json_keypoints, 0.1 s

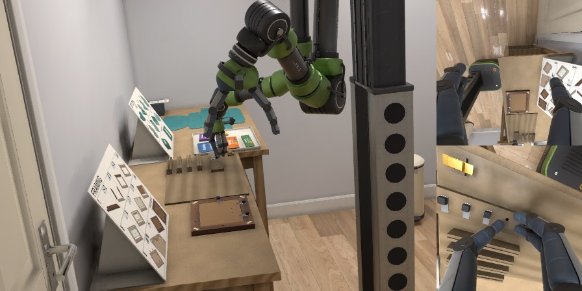R 387 -447 857, -1 1 -100, -44 90 1, 14, tips 0 -16 146, 12 15 147, -12 15 147. L 358 497 1192, 2 2 -100, 99 -14 2, 126, tips 0 75 145, 12 -74 147, -12 -74 147. Base. Camera 447 1669 1502, -3 -96 -28, -99 6 -11
{"right": {"points": [388.1, -448.8, 977.4, 394.8, -462.5, 857.2, 379.9, -431.9, 857.6], "thumb": [0.0, -16.2, 145.7], "index": [11.5, 15.0, 146.9], "middle": [-11.5, 14.8, 146.8]}, "left": {"points": [355.5, 494.4, 1312.0, 430.3, 486.4, 1193.3, 285.7, 506.9, 1190.7], "thumb": [0.0, 75.2, 145.4], "index": [11.5, -74.1, 146.5], "middle": [-11.5, -74.1, 146.5]}, "base": [0.0, 0.0, 0.000]}

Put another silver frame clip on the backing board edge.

{"right": {"points": [395.7, -486.7, 974.2, 399.6, -501.4, 854.0, 384.5, -471.1, 854.6], "thumb": [0.0, -16.0, 145.6], "index": [11.5, 15.0, 146.2], "middle": [-11.5, 14.7, 146.8]}, "left": {"points": [355.9, 494.1, 1312.0, 430.6, 486.1, 1193.3, 286.0, 506.6, 1190.8]}, "base": [0.0, 0.1, 0.000]}
